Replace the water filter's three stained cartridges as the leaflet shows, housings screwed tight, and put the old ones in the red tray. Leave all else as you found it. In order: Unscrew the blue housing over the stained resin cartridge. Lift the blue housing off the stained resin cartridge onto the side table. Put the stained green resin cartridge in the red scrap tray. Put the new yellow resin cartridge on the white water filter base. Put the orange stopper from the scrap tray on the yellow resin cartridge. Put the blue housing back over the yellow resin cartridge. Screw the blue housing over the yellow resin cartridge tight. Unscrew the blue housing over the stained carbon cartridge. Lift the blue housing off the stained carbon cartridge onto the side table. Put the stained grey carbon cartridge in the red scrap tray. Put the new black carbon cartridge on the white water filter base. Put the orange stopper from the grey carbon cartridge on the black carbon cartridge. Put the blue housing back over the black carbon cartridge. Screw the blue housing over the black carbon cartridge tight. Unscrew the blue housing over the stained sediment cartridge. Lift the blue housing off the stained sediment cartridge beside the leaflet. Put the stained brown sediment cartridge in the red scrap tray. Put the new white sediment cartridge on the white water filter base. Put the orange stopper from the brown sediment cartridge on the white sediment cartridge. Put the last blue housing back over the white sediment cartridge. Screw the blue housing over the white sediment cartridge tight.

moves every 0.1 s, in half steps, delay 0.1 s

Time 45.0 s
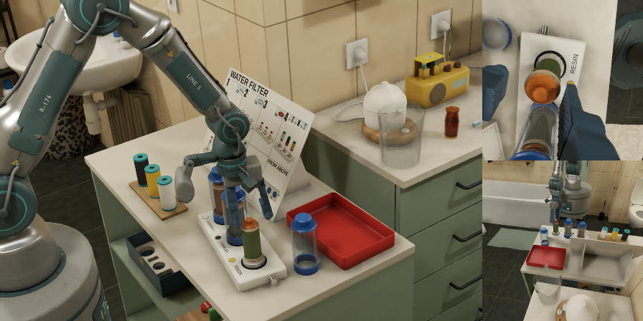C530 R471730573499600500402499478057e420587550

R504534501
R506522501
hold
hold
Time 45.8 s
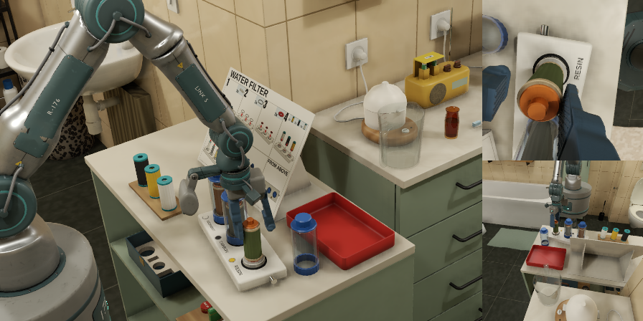C530 R472737573500600500402500478041e426592553

R498498500500500500460
hold
hold
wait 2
R497482497
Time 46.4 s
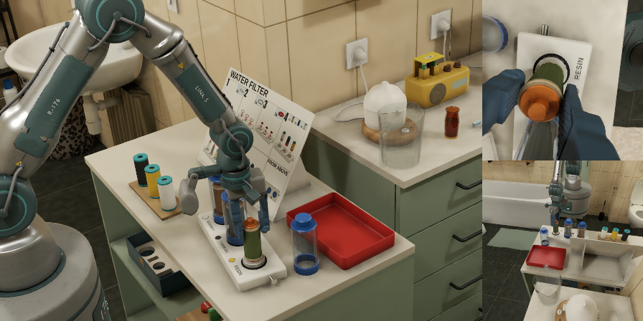C530 R472737573500600500402500478041e426592553

R496462499
R500436502
R508424510
R529432535
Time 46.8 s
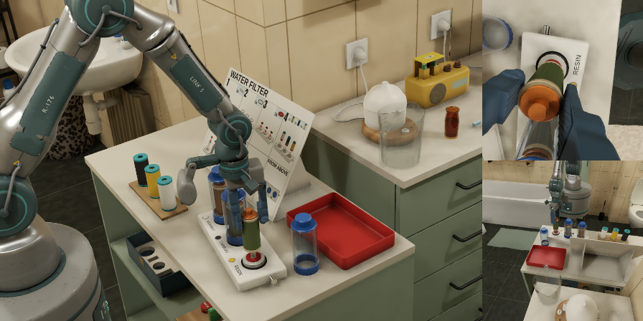C530 R473727574500600500402500478041e420586551

R551454565
R572476582
R583490584
R590496572
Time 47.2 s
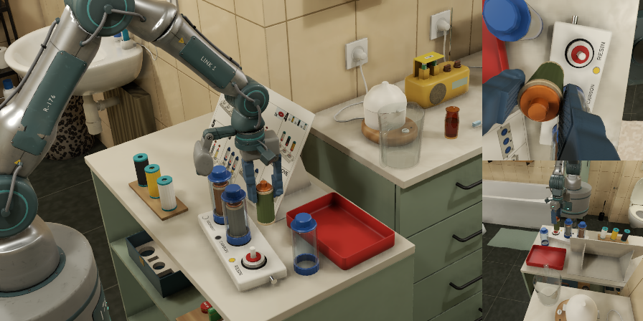C530 R486721589499600499402498478041e424592557

R594498554
R598498518503500497500
R601500482
R600502449
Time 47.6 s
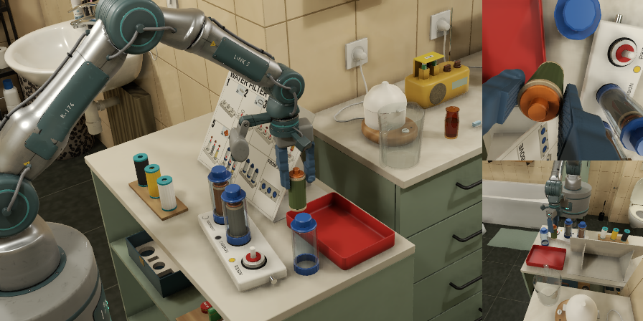C530 R506721595499600500402499478041e435603560

R597508434
R587532434
R572554443
R546566461
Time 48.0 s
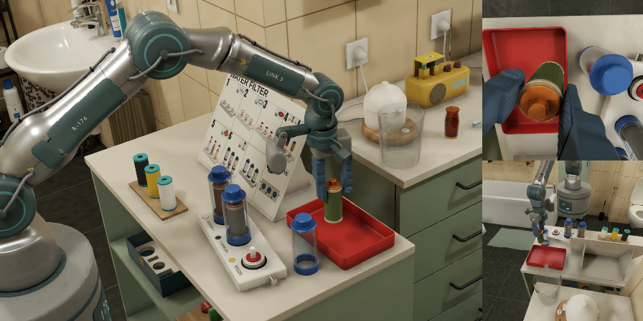C530 R524727583499600500402499478041e446616555

R523560479
R504538491
hold
hold
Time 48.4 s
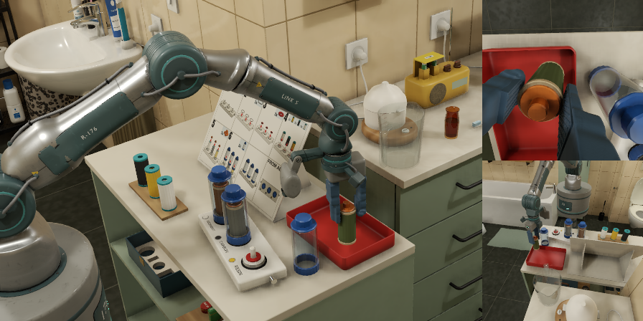C530 R527736580500600500402500478041e450622554

hold
R500520498
R500542498
R498552498
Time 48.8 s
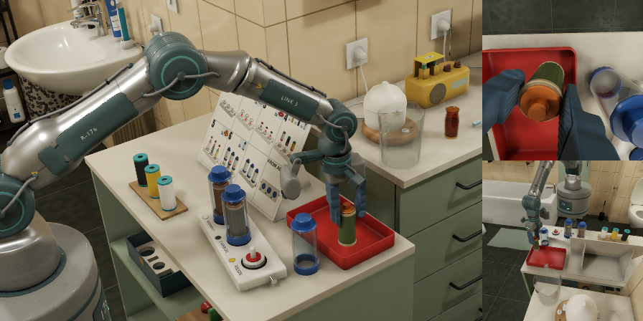C530 R528740580500600500402500478041e451624554

R498542498
R497528495
R497518495
R497506497
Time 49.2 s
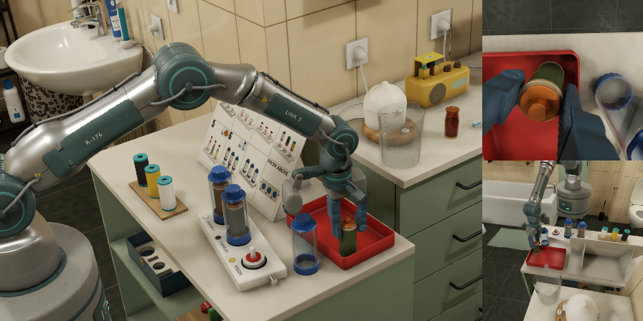C530 R528748579500600500402500478041e453628555

hold
hold
hold
R498498498500500500515
hold
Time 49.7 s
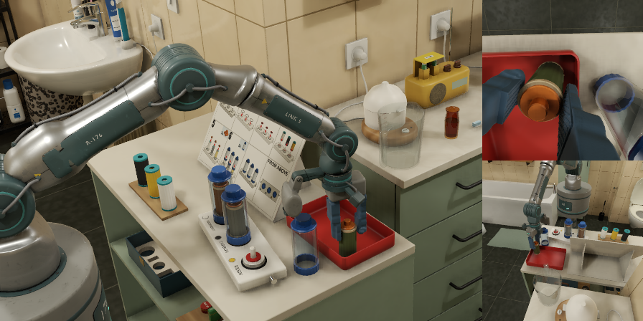C530 R528748579500600500402500478041e453629555

hold
hold
hold
hold
R495468497
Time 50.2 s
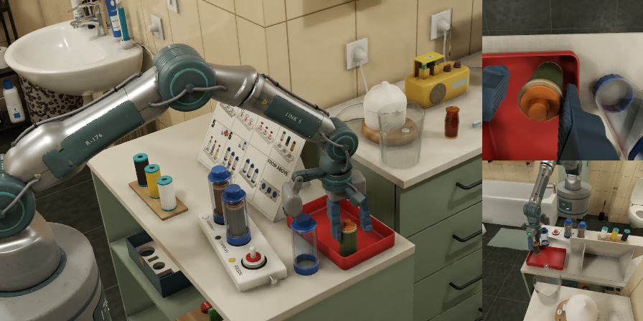C530 R528748579500600500402500478056e453629555

R491438496
R491406496
R488398499
R477396513
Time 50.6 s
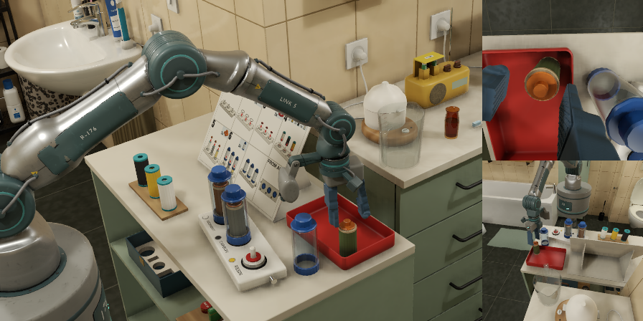C530 R526733579500600500402500478056e448618553

R458402530
R438418546
R424438555
R410456562
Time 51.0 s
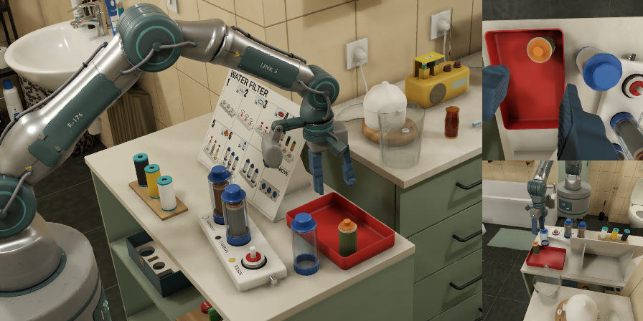C530 R515716587500600500402500478056e438605556

R404466564
R399472565
R401478568
R400486570
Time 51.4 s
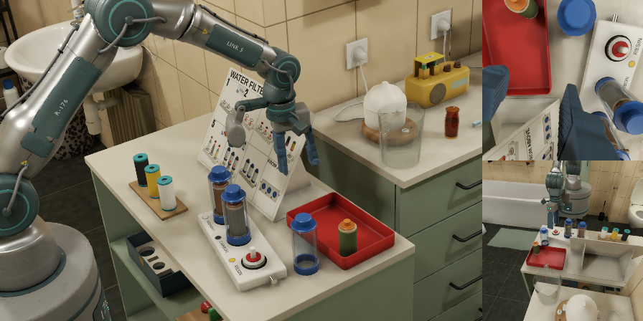C530 R495711601501600500402501478056e425595561

R402496570
R403502566
R404506564
R404510562
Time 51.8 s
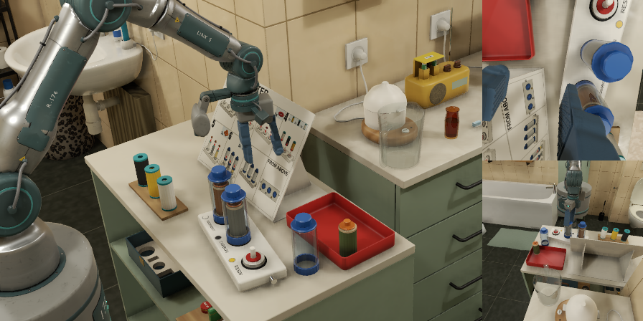C530 R476711615501600500402500478056e415590567

R402514560
R403514558
R403512558
R402508560
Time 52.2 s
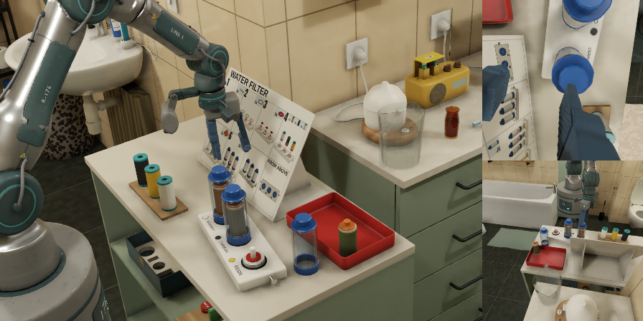C530 R456714628500600500402500478056e407589574

R400506564
R399506567
R399508568
R403510568
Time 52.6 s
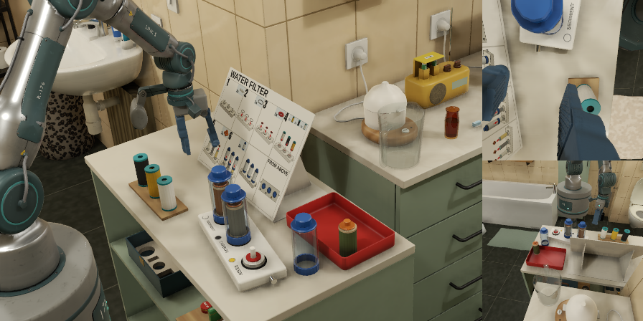C530 R436716642501600500402500478056e398589581

R407510569
R409514568
R408520563
R409532558
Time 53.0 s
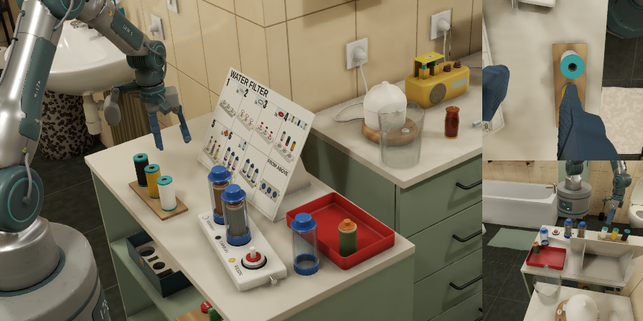C530 R418720656500600499402500478056e390593589

R415544551
R437554535
R463554520
R487536505
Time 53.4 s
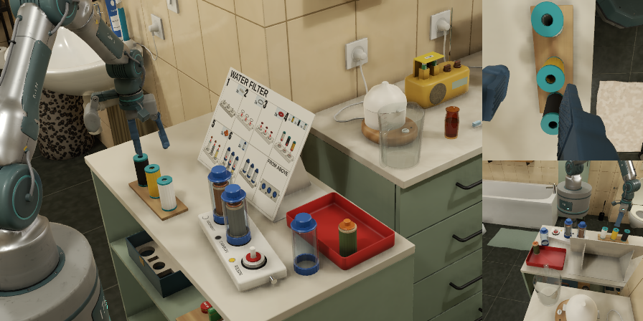C530 R404730664500600499402500478056e385600598

R496512499
hold
hold
hold
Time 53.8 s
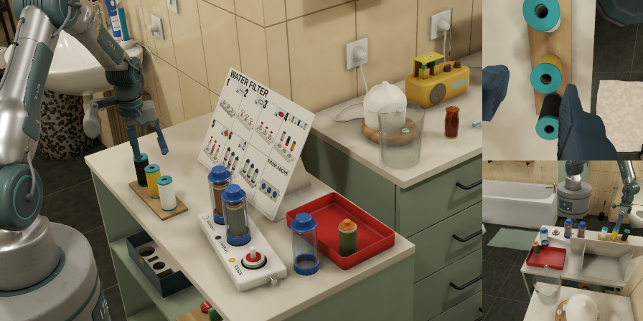C530 R404732664500600500402500478056e385600599

hold
R497522495
R495546493
R497564493
R500558498
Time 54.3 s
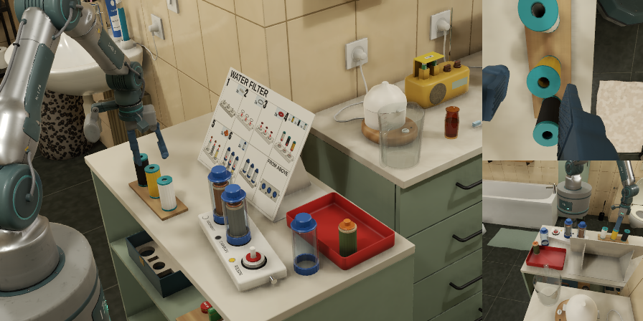C530 R404739664500600500402500478056e386605602

R502544498
R504526501
hold
R500500498
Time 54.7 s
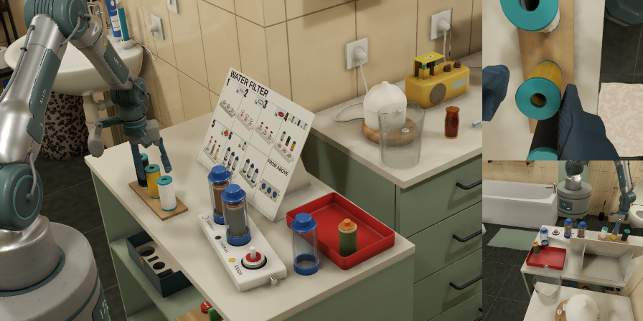C530 R404747664500600500402500478056e387609606

hold
R498498498500500500460
R500498498500500500460
R498498498500500500460
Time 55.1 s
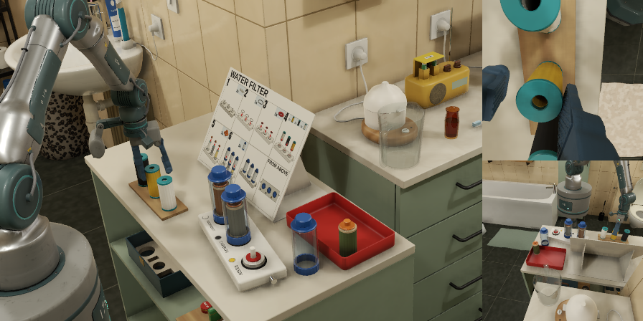C530 R405747664500600500402500478048e387609606

R498496498500500498460
R498496498500500498490
R498496500500500500490
R498498498500500500490
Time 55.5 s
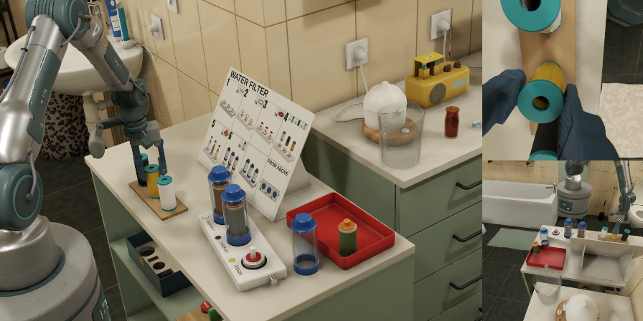C530 R405747664500600500402500478040e387609606

hold
R498496498
hold
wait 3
R498478498
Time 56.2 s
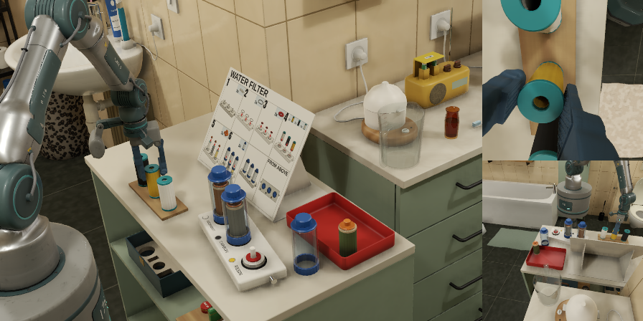C530 R405747664500600500402500478040e387609606

R499454496
R499422496
R501404496
R505392495
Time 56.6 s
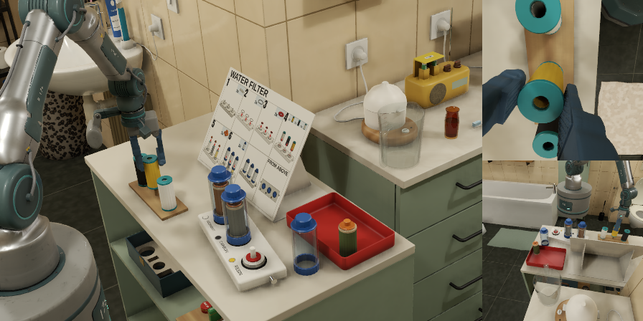C530 R405734664500600500402500478040e385601600

R513390489
R524390477
R535394463
R552408450
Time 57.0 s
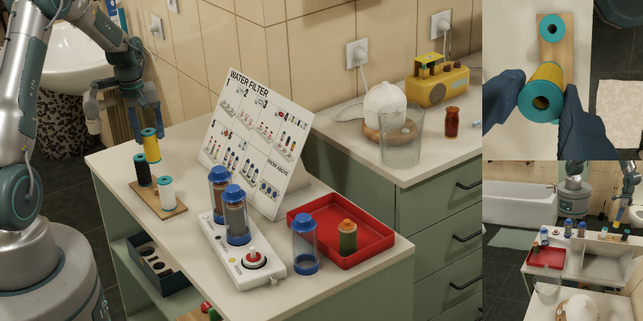C530 R409713660500600500402500478040e385590588

R569424440
R579448430
R585464425
R582478420
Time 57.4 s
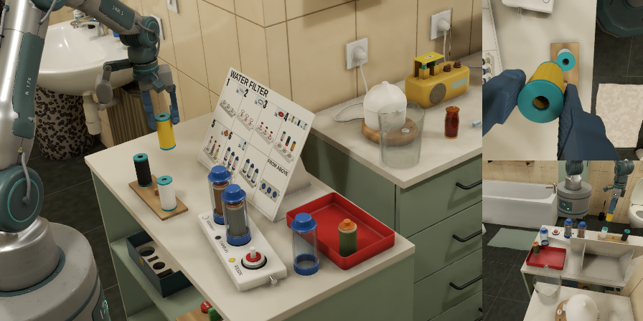C530 R425701647500600500402500478040e389583576

R579482415
R576488409
R576490407
R573492402
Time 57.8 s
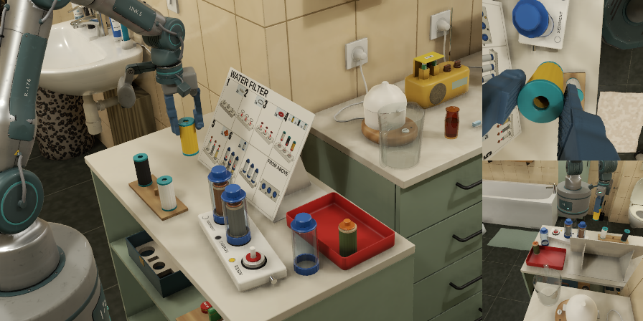C530 R441699629500600501402500478040e394579566

R572490401
R568490399
R564490398
R557490392
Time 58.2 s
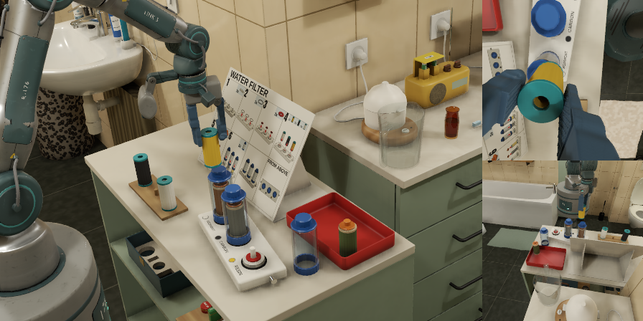C530 R455697609500600501402500478040e398577557

R550490386
R547502383
R546518389
R542542403
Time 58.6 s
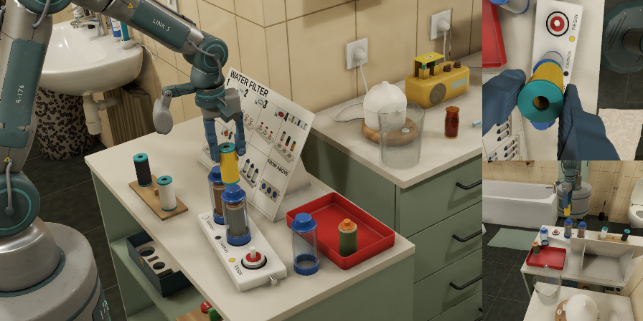C530 R466698587500600501402500478040e401575548

R533566419
R521592441
R508604463
R502596482
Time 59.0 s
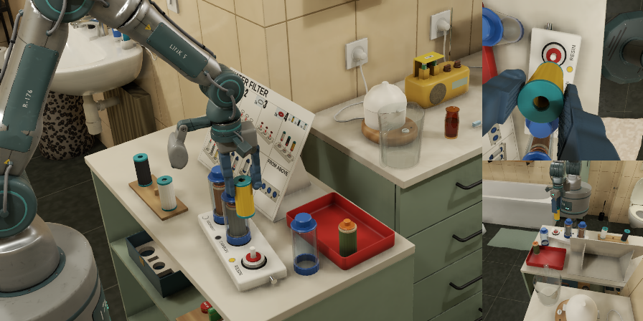C530 R471715574500600500402500478040e412580547

R499574496
R498540500
R498512500
hold
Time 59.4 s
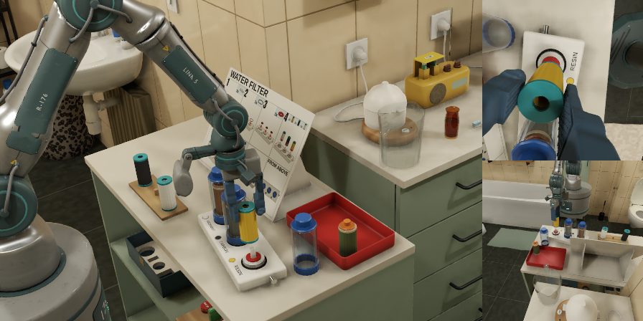C530 R471725573500600500402500478040e418585550

hold
R504514499
R507528497
R507528495
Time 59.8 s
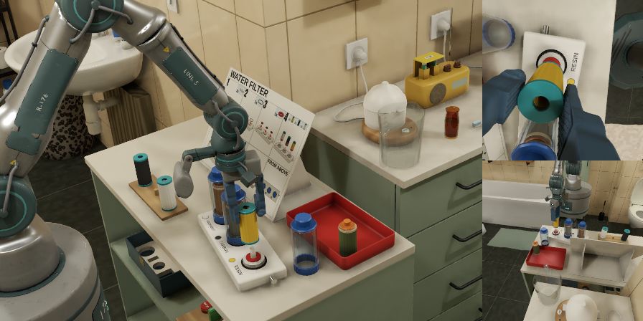C530 R472728573500600500402500478040e420587551

R503518497
R498514498
R497514497
R498510498
